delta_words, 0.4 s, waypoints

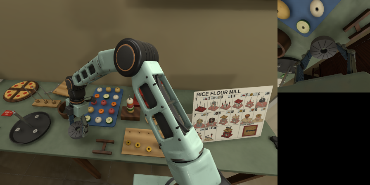R -330 630 335, -20 93 -29, 83 0 -57, 100. Base. Head 4 46. Camera 705, 0 72 69, 100 0 0

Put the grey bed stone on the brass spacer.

R right 62 up 122 away 44 cw 14 close 12 B500500500
